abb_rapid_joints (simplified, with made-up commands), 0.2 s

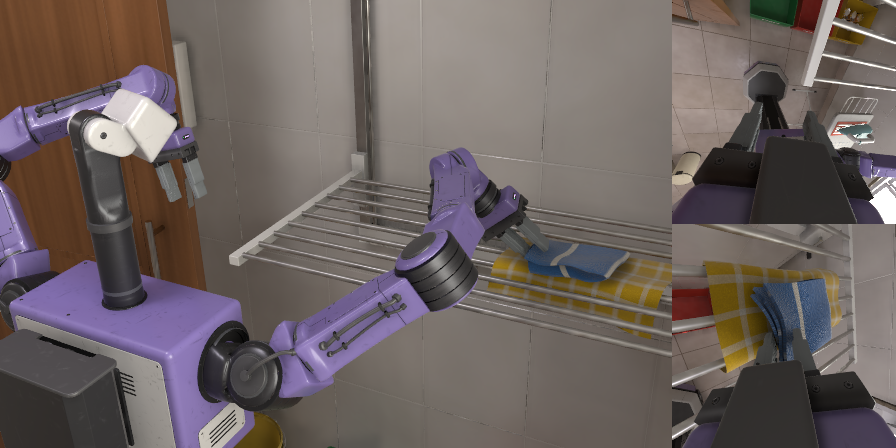R joints 147 50 38 88 -69 -104 50, 584 -482 1203, 32 -63 -71, 0 -75 66, 26. L joints 164 44 53 102 7 -111 84, 383 152 1285, 0 -26 -97, 0 -97 26, 60. Torso joints 767. Camera -668 -828 1847, 78 47 -42, 50 -86 -5
T_ROB_R: MoveAbsJ [147.5,49.7,38.1,88.5,-69.0,-103.9,49.6], v10, fine, tool0;
T_ROB_R: g_MoveTo 25.6;
T_ROB_L: MoveAbsJ [164.2,43.5,53.0,102.4,7.1,-110.7,84.0], v10, fine, tool0;
T_ROB_L: g_MoveTo 60.0;
Set_torso [766.6];

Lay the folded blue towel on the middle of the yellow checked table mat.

T_ROB_R: MoveAbsJ [147.5,48.5,38.0,89.1,-67.8,-104.3,51.1], v40, fine, tool0;
T_ROB_R: g_MoveTo 33.6;
T_ROB_L: MoveAbsJ [164.1,43.5,52.9,102.4,7.2,-110.8,84.0], v10, fine, tool0;
